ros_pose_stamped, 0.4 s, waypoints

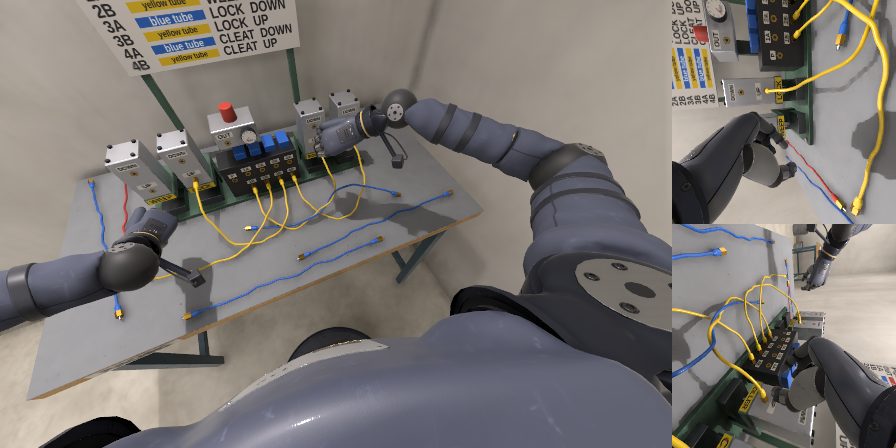R 593 -145 188, 69 16 -71, -23 97 -1, 13, tips 15 27 124, 15 66 125, 6 44 74, -10 40 66, -21 39 59. L 489 312 135, 36 65 -67, -88 47 -2, 12, tips 15 -28 125, 15 -66 125, 7 -44 74, -10 -40 66, -21 -39 59. Base. Camera 115 -21 602, 50 -16 -85, -30 -95 0
right_pose: {position: {x: 0.5932, y: -0.1455, z: 0.1883}, orientation: {x: -0.109, y: 0.918, z: 0.041, w: 0.379}}
right_gripper: {position: 0.0127}
right_thumb: {thumb_x: 0.0147, thumb_y: 0.0273, thumb_z: 0.1243}
right_index: {index_x: 0.0150, index_y: 0.0663, index_z: 0.1254}
right_middle: {middle_x: 0.0058, middle_y: 0.0437, middle_z: 0.0744}
right_ring: {ring_x: -0.0096, ring_y: 0.0403, ring_z: 0.0656}
right_little: {little_x: -0.0214, little_y: 0.0391, little_z: 0.0594}
left_pose: {position: {x: 0.4891, y: 0.3120, z: 0.1350}, orientation: {x: -0.473, y: 0.782, z: 0.200, w: 0.353}}
left_gripper: {position: 0.0123}
left_thumb: {thumb_x: 0.0150, thumb_y: -0.0276, thumb_z: 0.1245}
left_index: {index_x: 0.0149, index_y: -0.0661, index_z: 0.1253}
left_middle: {middle_x: 0.0067, middle_y: -0.0437, middle_z: 0.0739}
left_ring: {ring_x: -0.0099, ring_y: -0.0400, ring_z: 0.0661}
left_little: {little_x: -0.0213, little_y: -0.0390, little_z: 0.0592}
base: {forward: 0.0000, left: 0.0000, turn_left: 0.000}

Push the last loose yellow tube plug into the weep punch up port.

right_pose: {position: {x: 0.5933, y: -0.1458, z: 0.1882}, orientation: {x: -0.109, y: 0.918, z: 0.041, w: 0.379}}
right_gripper: {position: 0.0129}
right_thumb: {thumb_x: 0.0147, thumb_y: 0.0274, thumb_z: 0.1243}
right_index: {index_x: 0.0148, index_y: 0.0660, index_z: 0.1254}
right_middle: {middle_x: 0.0057, middle_y: 0.0438, middle_z: 0.0746}
right_ring: {ring_x: -0.0097, ring_y: 0.0404, ring_z: 0.0656}
right_little: {little_x: -0.0215, little_y: 0.0386, little_z: 0.0595}
left_pose: {position: {x: 0.4557, y: 0.4240, z: 0.0737}, orientation: {x: -0.601, y: 0.679, z: 0.277, w: 0.316}}
left_gripper: {position: 0.0120}
left_thumb: {thumb_x: 0.0149, thumb_y: -0.0275, thumb_z: 0.1245}
left_index: {index_x: 0.0152, index_y: -0.0655, index_z: 0.1255}
left_middle: {middle_x: 0.0066, middle_y: -0.0433, middle_z: 0.0738}
left_ring: {ring_x: -0.0099, ring_y: -0.0399, ring_z: 0.0661}
left_little: {little_x: -0.0211, little_y: -0.0390, little_z: 0.0592}
base: {forward: 0.0002, left: 0.0000, turn_left: 0.000}
